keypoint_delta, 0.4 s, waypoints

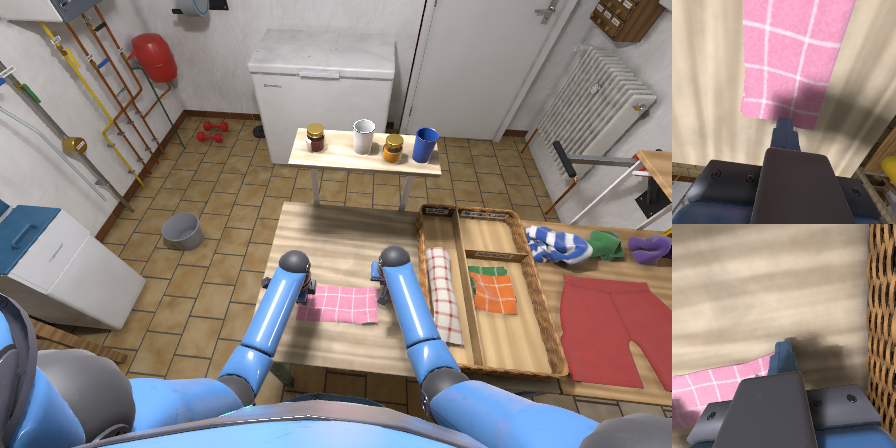R 154 879 409, 2 98 21, 100 0 -9, 0. L -103 876 344, 0 100 0, -10 0 -100, 0. Base. Head 6 54. Camera 918, 0 81 58, 100 0 0

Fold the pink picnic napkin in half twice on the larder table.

R485504500497500501506500500 L523504521499500495500500504 B500501500
